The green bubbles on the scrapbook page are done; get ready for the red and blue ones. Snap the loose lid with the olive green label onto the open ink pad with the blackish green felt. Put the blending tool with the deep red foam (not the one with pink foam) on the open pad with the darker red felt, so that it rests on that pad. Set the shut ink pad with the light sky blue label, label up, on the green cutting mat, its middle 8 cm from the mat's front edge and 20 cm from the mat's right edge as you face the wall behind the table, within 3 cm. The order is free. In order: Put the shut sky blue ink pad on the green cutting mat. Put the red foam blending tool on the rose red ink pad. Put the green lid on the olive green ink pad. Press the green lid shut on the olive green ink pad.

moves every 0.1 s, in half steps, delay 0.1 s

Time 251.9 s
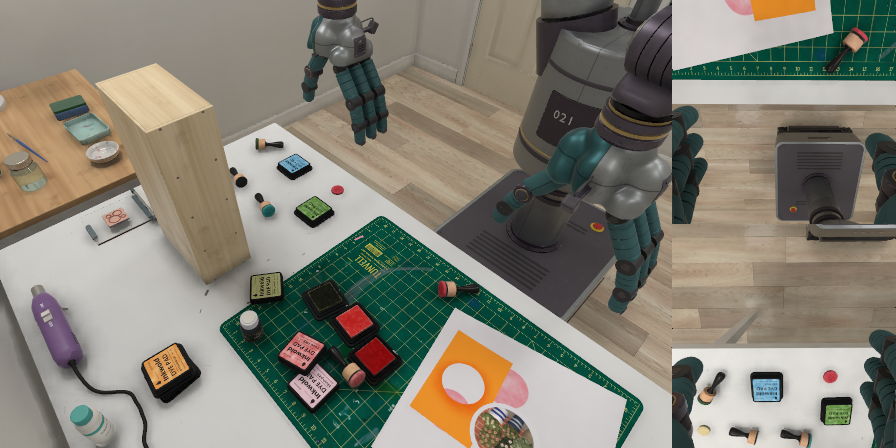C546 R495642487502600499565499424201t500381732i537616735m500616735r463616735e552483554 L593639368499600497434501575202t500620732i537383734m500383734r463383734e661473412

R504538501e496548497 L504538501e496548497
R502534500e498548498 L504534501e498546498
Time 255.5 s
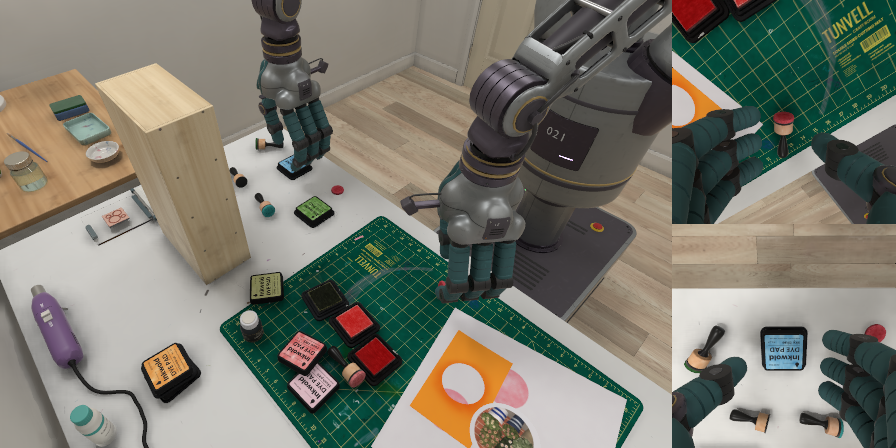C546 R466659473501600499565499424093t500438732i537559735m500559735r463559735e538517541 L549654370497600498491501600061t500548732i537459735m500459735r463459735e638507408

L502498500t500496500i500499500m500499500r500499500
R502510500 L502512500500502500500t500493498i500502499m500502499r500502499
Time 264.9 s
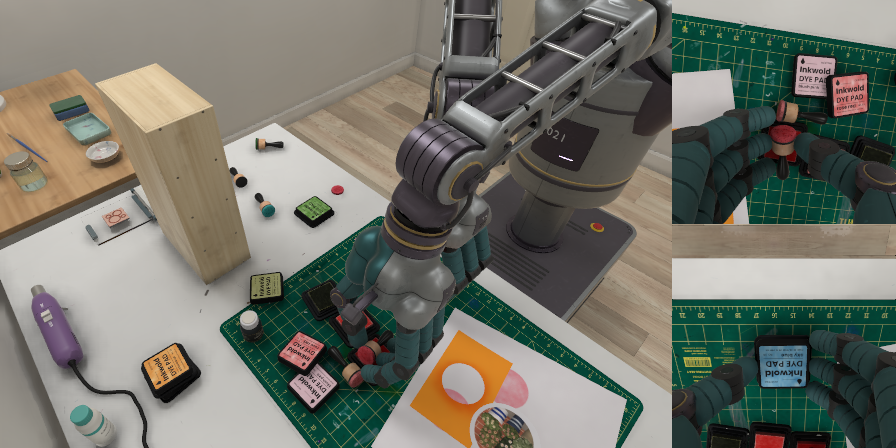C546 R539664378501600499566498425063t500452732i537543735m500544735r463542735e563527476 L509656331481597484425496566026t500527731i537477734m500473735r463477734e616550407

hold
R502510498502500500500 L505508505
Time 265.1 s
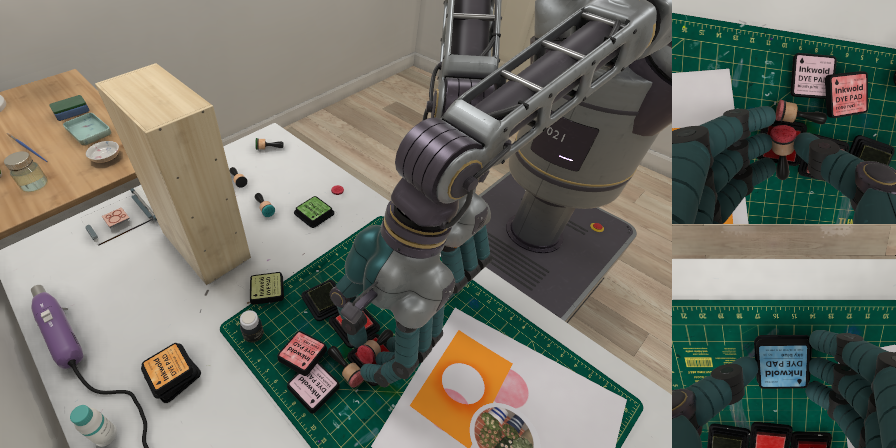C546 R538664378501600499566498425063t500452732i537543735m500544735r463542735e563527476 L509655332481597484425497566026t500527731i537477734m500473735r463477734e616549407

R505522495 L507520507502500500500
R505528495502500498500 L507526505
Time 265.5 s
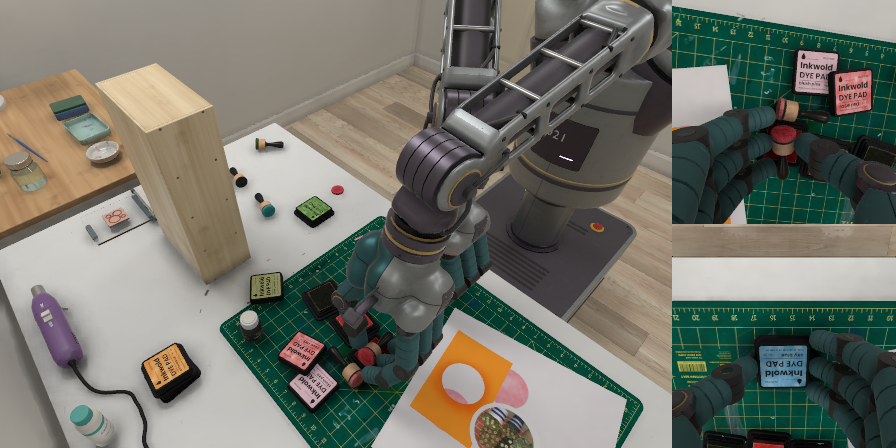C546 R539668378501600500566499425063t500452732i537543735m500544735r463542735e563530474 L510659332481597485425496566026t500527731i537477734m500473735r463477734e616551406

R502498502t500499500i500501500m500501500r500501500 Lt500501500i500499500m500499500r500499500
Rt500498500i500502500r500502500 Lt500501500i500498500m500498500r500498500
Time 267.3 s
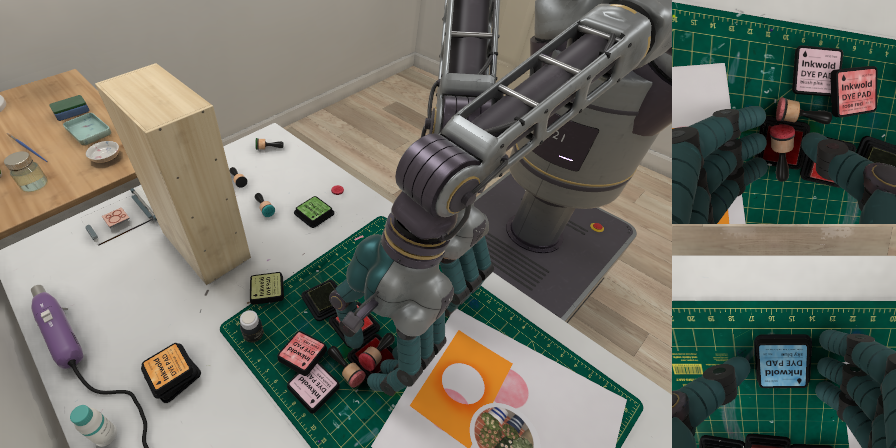C546 R539670377502600500566499425085t500442732i537556735m500555735r463555735e563531474 L510661332481597485425496566045t500537732i537466735m500465735r463465734e616551406

L504496503
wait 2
R502474502 L502476502
R502450502498502502500 L502456502500500498500e499520496
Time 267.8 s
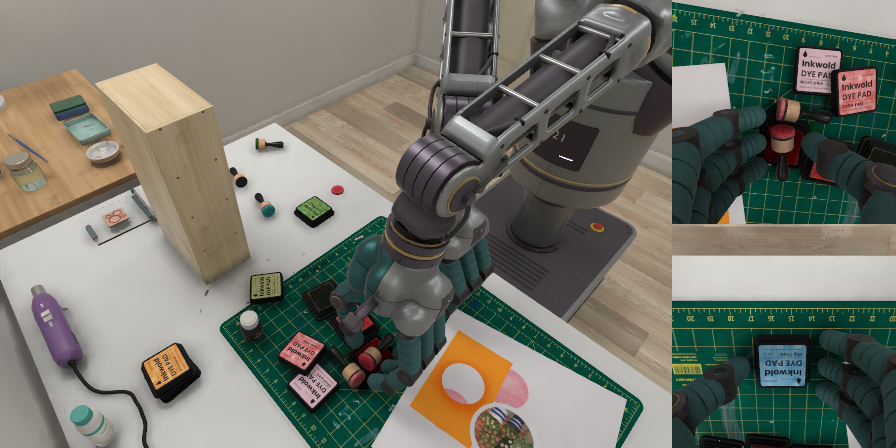C546 R539670377502600500566499425085t500442732i537556735m500555735r463555735e563531474 L510661332481597485425496566045t500537732i537466735m500465735r463465734e616551406

R494426501497508504500 L506434499e501510494
R484424501497514506500t500503500i500497500m500497500r500497500 L515426492e505504493
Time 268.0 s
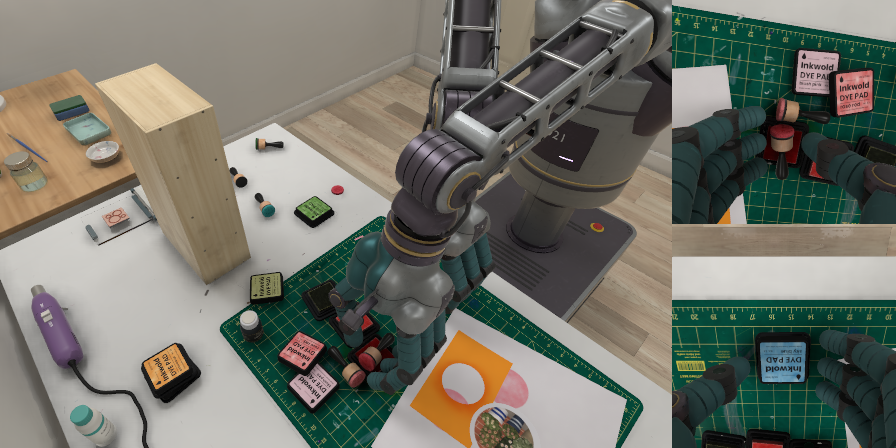C546 R539666377501600500565499424085t500442732i537556735m500556735r463555735e564528475 L509657332482597485425496566045t500537732i537465735m500465735r463465734e616550406

R465444501495524505500t500508500i500491500m500491500r500492500 L534430477500500498500e510498487
R451464501493532507500t500512500i500488500m500488500r500488500 L552436464501500494500e515500480
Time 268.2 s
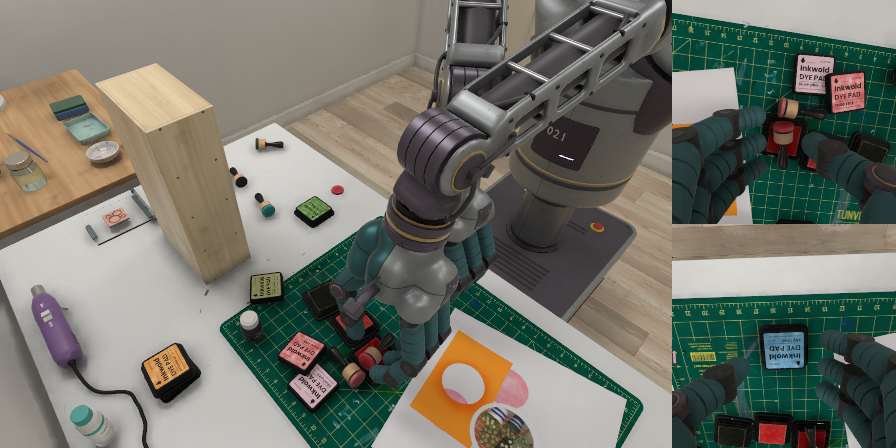C546 R538658377499600498562499421084t500442732i537555735m500555735r463555735e565523477 L510650331482597485425497566045t500537732i537465735m500465735r463465734e617548406

R443480501493538507500t500512500i500487500m500487500r500488500 L569442448503500494500e522500473
R445486500493538509500t500512500i500487500m500487500r500488500 L580448444503500492500e525502468
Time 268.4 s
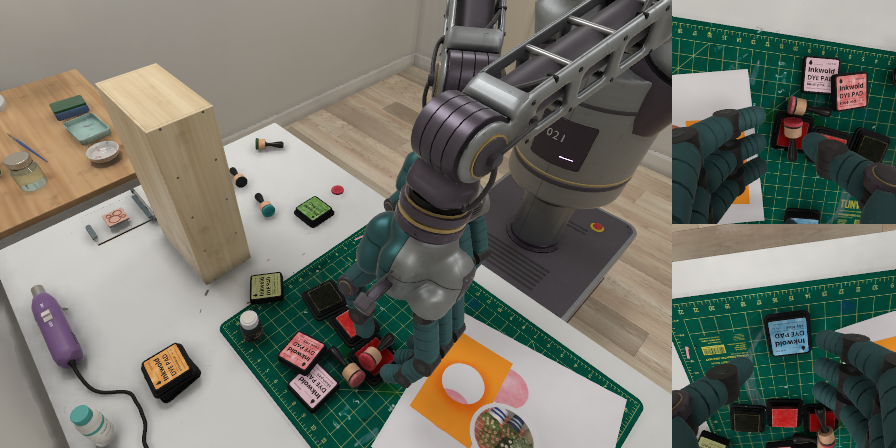C546 R533655377497600496553498415072t500448732i537549735m500548735r463549735e565521478 L515644328484597485425498566045t500538732i537465735m500465735r463465734e620544404

R447492502493538509500t500512500i500488500m500488500r500488500 L586454441503500492500e528508466
R448492498489538508500t500504499i500498499m500498499r500498499 L582452442503500494500e527508468
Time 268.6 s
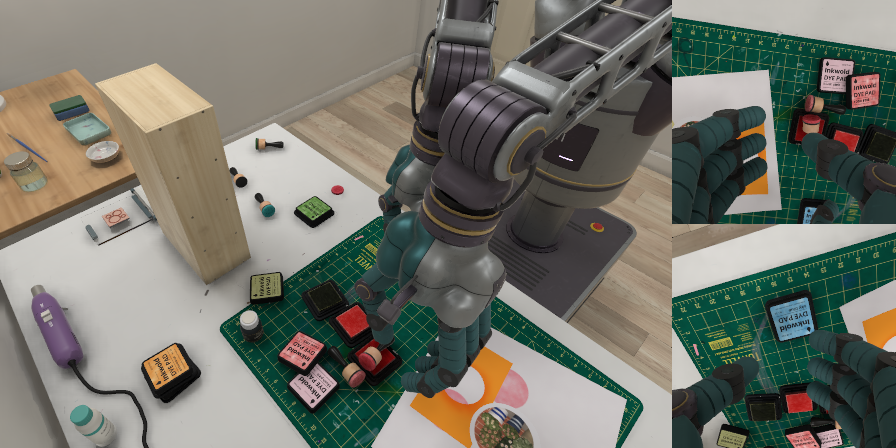C546 R527653377493600494541498409057t500455732i537541735m500541735r463541735e565520478 L522639322486598486425499566045t500538732i537465735m500465735r463465734e623541401

R448490498489538508500t500513497i500493498m500493498r500493498 L581454446503500494500e525512469
R448492498489536508500t500504500i500498500m500498500r500497500 L572458453e522514473
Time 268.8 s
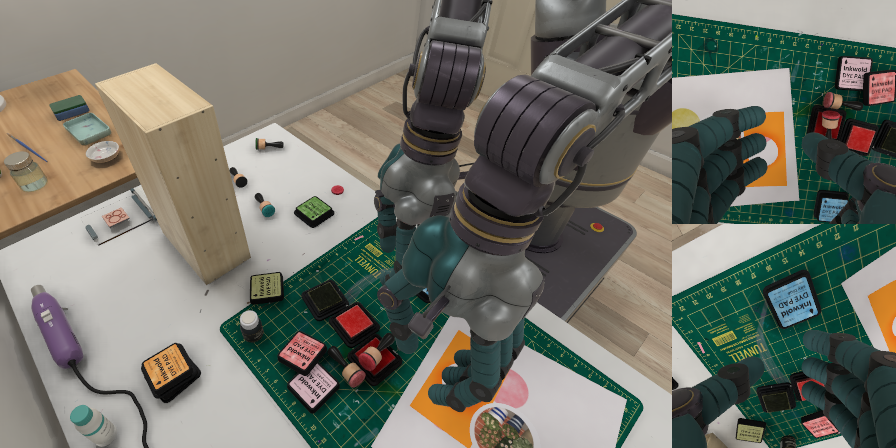C546 R522653377490599492528495404046t500461732i537535735m500535735r463536735e566519478 L530635316487598486425499566045t500538732i537465735m500465735r463465734e627538398

R448488496487536508500t500507498i500495499m500495499r500495499 L554466464e513516480
R447492502487536508500t500498502i500500501m500500501r500501501 L538478478e504524486
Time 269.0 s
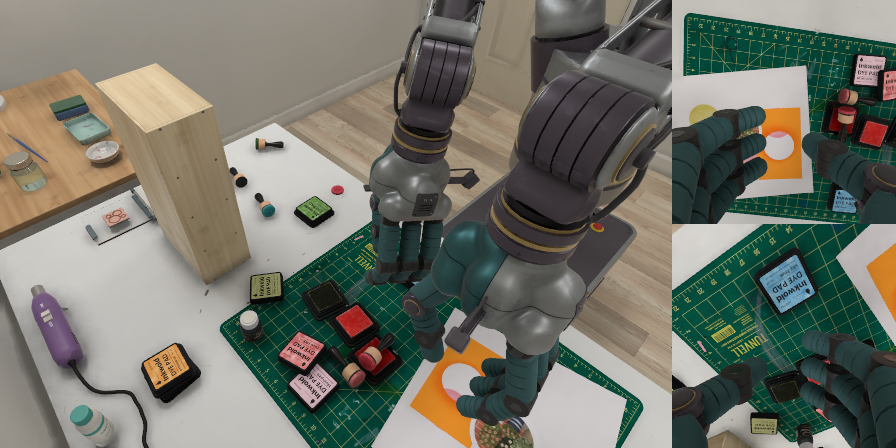C546 R516652376487599490515492401038t500466730i537533734m500533734r463533734e566519478 L537631310488598487425499566045t500538732i537465735m500465735r463465734e631536395

R445492502485536506500t500503500i500498500m500498500r500499500 L520490491e493528491
R445494502487536506500t500510497i500495499m500495499r500495499 Le486530496
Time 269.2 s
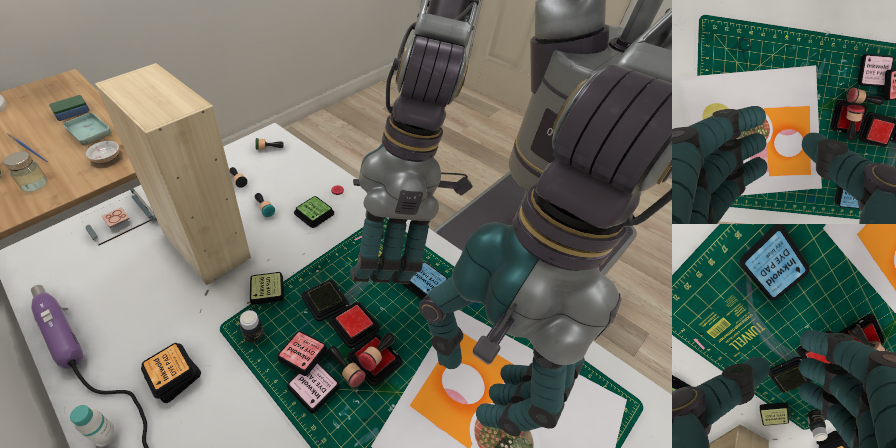C546 R511652376483598488502488401037t500467730i537532734m500532734r463532734e566519479 L541629308488598488425499566045t500538732i537465735m500465735r463465734e633535394

R445496502485536506500t500499500i500501500m500501500r500500501 L503496505
R448498498485536506500r500501501 L501496504498500498500
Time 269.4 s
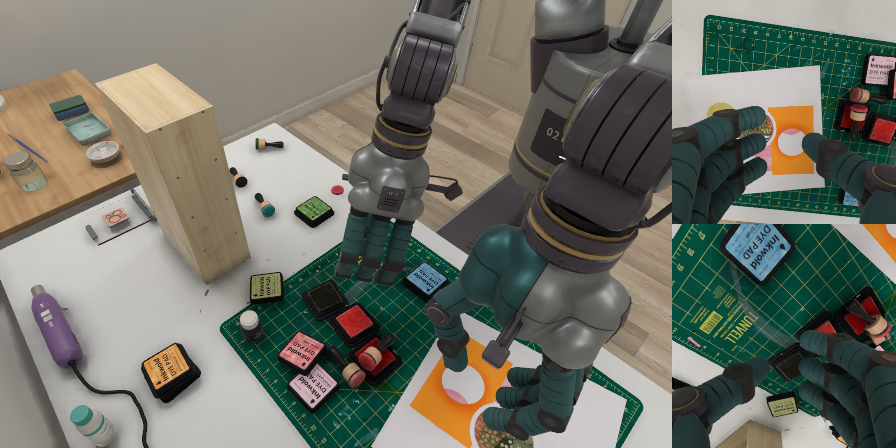C546 R505651375480597486490483402033t500469731i537531734m500531734r463532734e566519479 L542628307488599488425499566045t500538732i537465735m500465735r463465734e633536394

R447498502483536505500t500493502i500503501
R449498500483536505500
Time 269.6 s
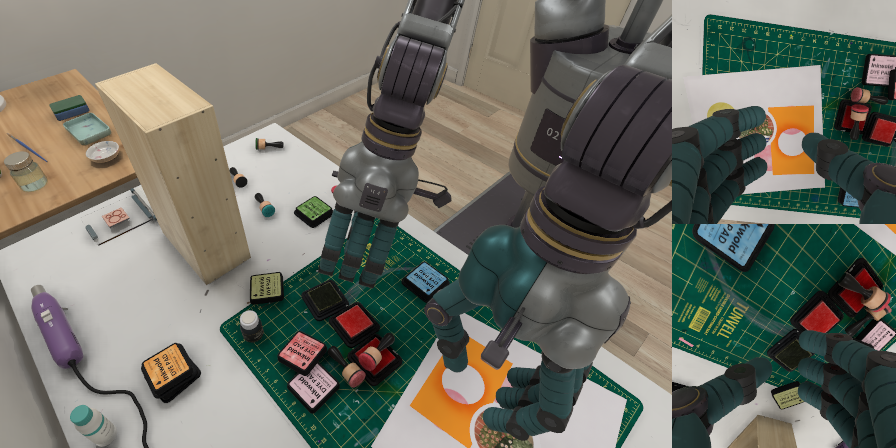C546 R500652375476596484477479405035t500468730i537531734m500531734r463532734e566519478 L542628307489599487425500566045t500538732i537465735m500465735r463465734e633536394

R447498502483534505500t500498501
R447498500481534505500
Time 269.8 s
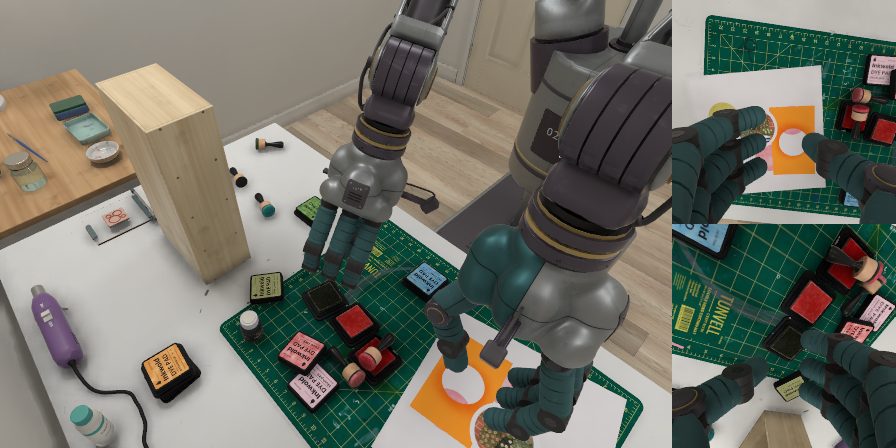C546 R495652375473595482466473410039t500465731i537533734m500533734r463532735e566520478 L542628307489599487425501566045t500538732i537465735m500465735r463465734e632536394

R447498500481534505500
R447500500481534503500
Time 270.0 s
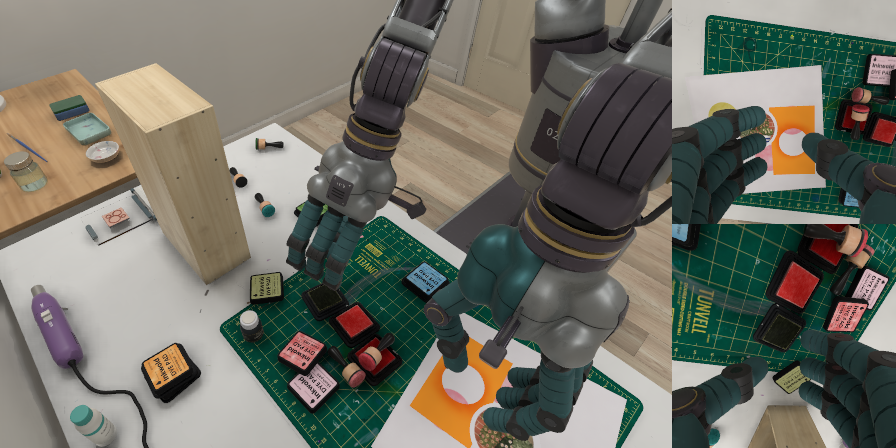C546 R489652374470593480455467417040t500465732i537533734m500533734r463532735e567520477 L542628307489599487425501566045t500538732i537465735m500465735r463465734e632536394

R445500500479534503500 L503496505
R443500499479534503500
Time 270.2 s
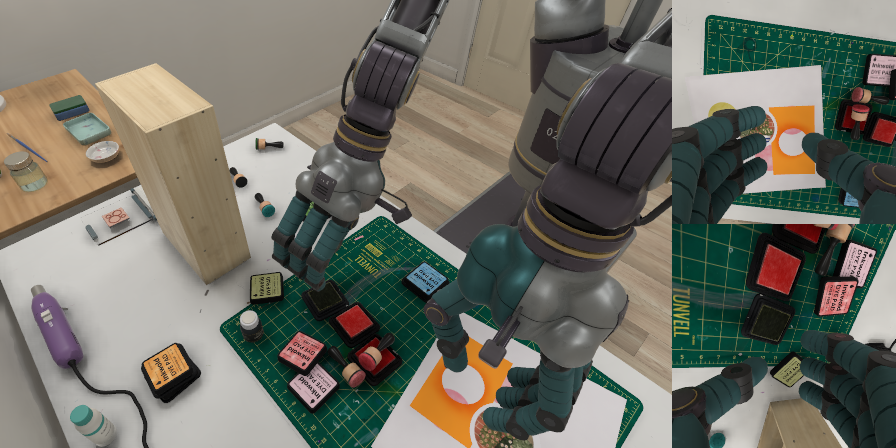C546 R484652374466592478446462425040t500464732i537533734m500533734r463532735e567521477 L542628307489599487425501566045t500538732i537465735m500465735r463465734e632536394

R441500499479534503500
R438500494479532503500
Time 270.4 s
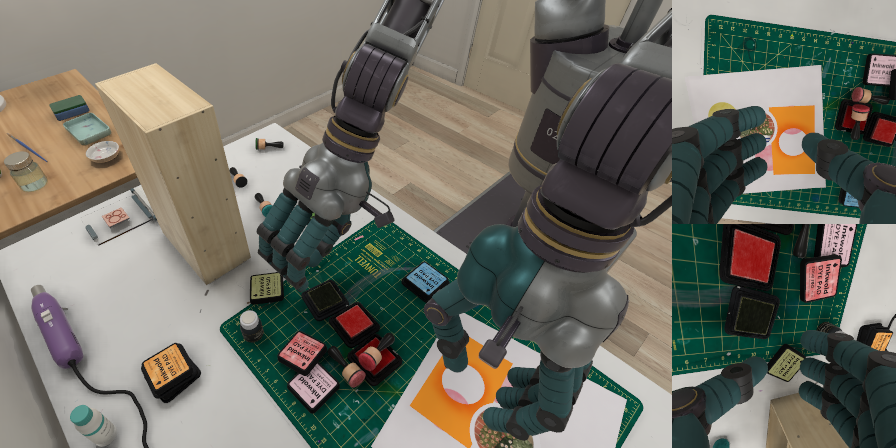C546 R478653373463590476437457435040t500464732i537533734m500533734r463532735e566523476 L542628307489599487425501566045t500538732i537465735m500465735r463465734e633536394

R424506496481526503500
R415512497485518504500
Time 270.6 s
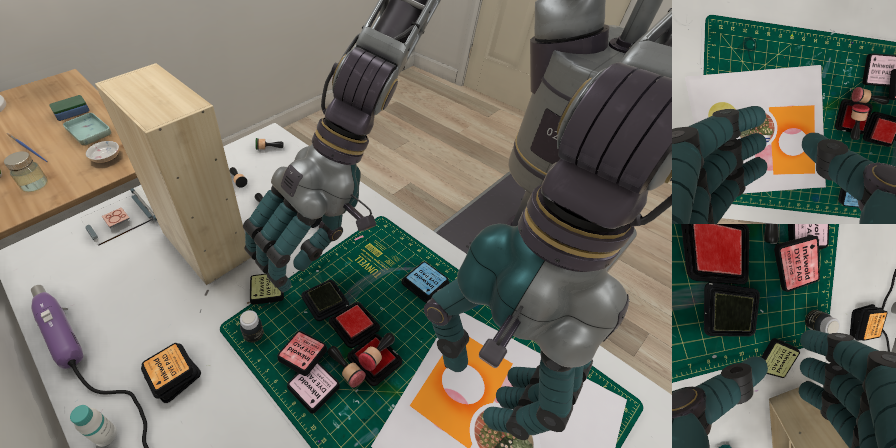C546 R472653372460588475430453446040t500464732i537533734m500533734r463532735e565526475 L542628307489599487425501566045t500538732i537465735m500465735r463465734e633536394

R425516500
R447512500
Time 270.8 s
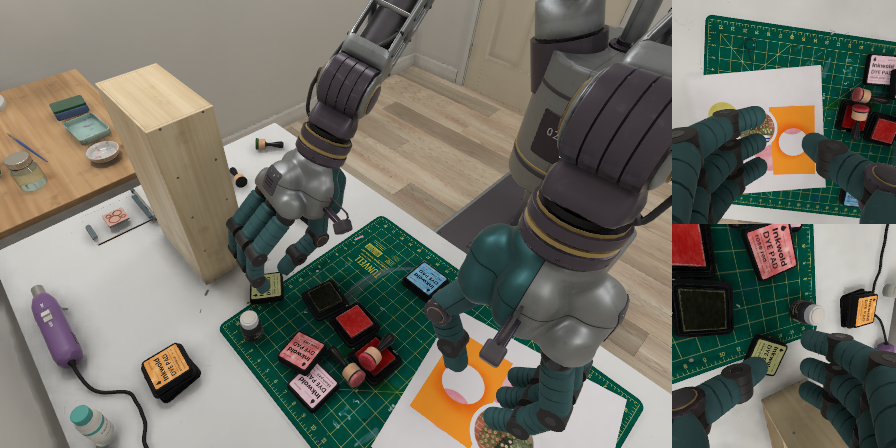C546 R463654372458587474427451454040t500464732i537533734m500533734r463532735e563532474 L542628307489599487425501566045t500538732i537465735m500465735r463465734e633536394

R473504502
hold
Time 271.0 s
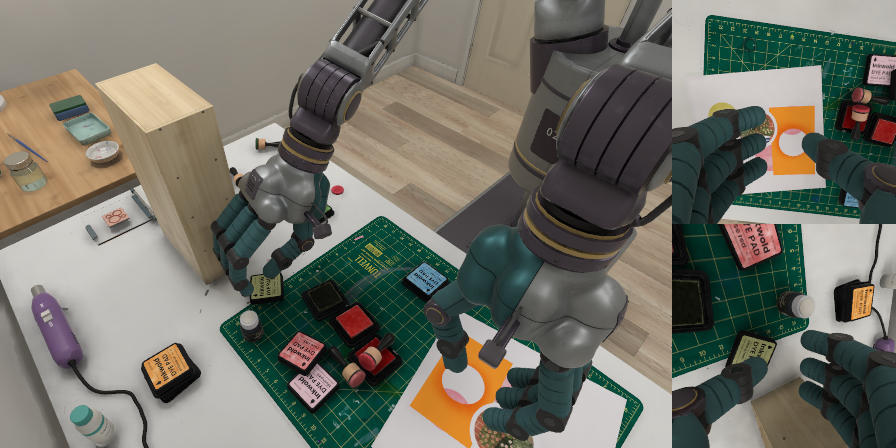C546 R457656371458587473426450455040t500464732i537533734m500533734r463532735e560538474 L542629307489599487425501566045t500538732i537465735m500465735r463465734e633536394

hold
hold
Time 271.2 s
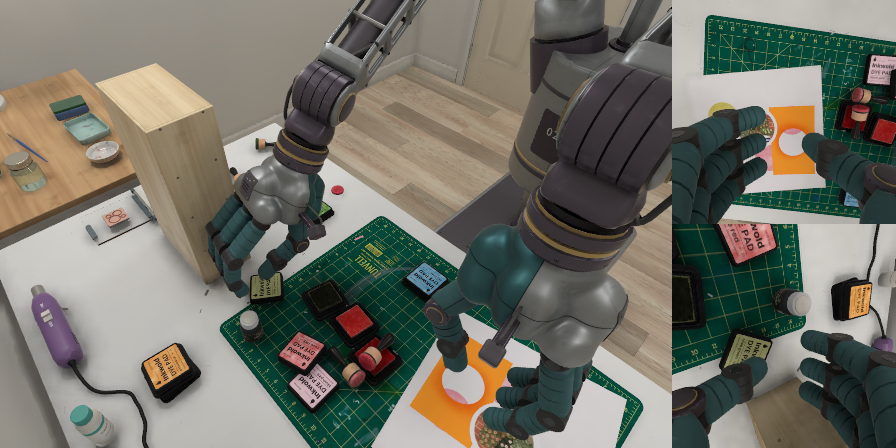C546 R456656371458586473426450455040t500464732i537533734m500533734r463532735e559539474 L542628307489599487425501566045t500538732i537465735m500465735r463465734e633536394

hold
R502496502
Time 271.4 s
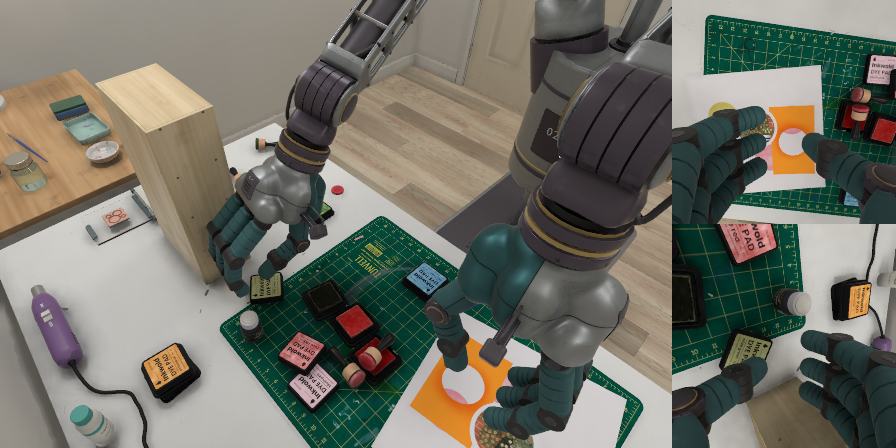C546 R456656371457586472427449455040t500464732i537533734m500533734r463532735e559538474 L542628307489599487425501566045t500538732i537465735m500465735r463465734e633536394

R502498502
R502508502 L503496505
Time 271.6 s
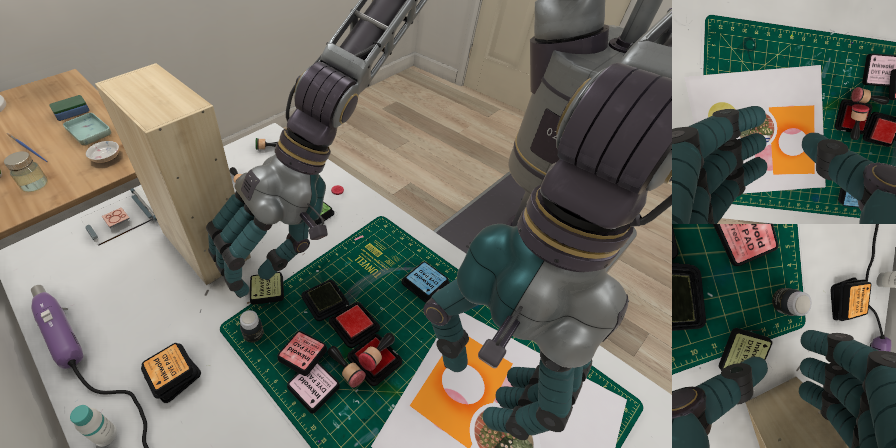C546 R456656371457586472427449455040t500464732i537533734m500533734r463532735e559538474 L542628307489599487425501566045t500538732i537465735m500465735r463465734e632536394

R501522504
R499530506
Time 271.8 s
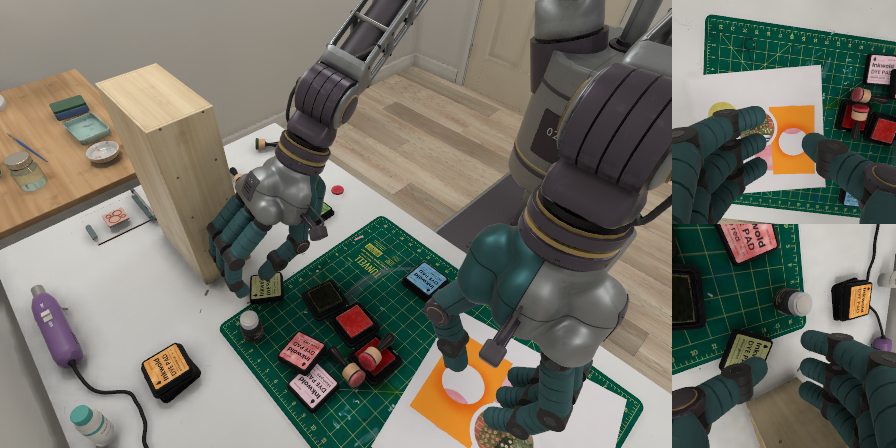C546 R456658371457586472427449455040t500464732i537533734m500533734r463532735e559538474 L542628307489599487425501566045t500538732i537465735m500465735r463465734e633536394

R499526508498500500500
R499518506
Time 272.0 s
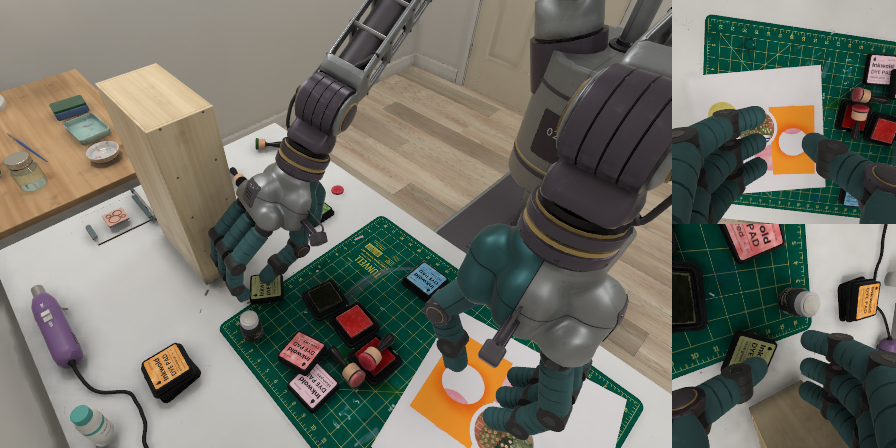C546 R456661372457586473427449455040t500464732i537533734m500533734r463532735e559540474 L542628307490599487425501566045t500538732i537465735m500465735r463465734e633536394

R503512507
R515506519
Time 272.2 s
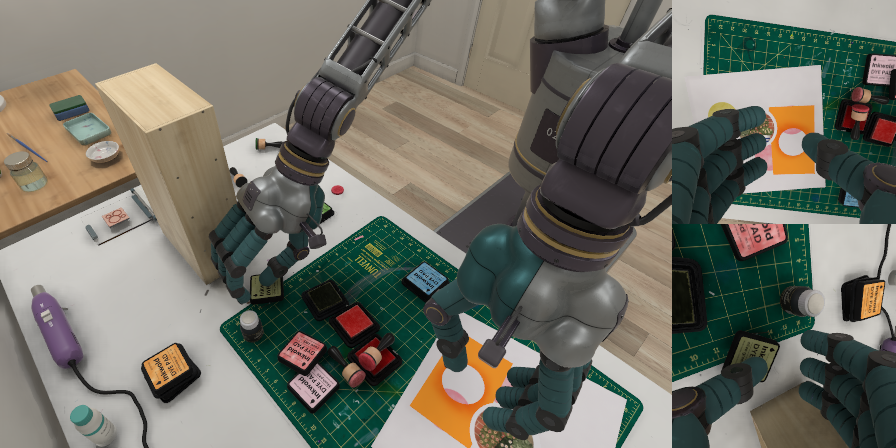C546 R455663372457586472427449455040t500464732i537533734m500533734r463532735e558541474 L542628307490599487425501566045t500538732i537465735m500465735r463465734e633536394

R529502535
R539500549
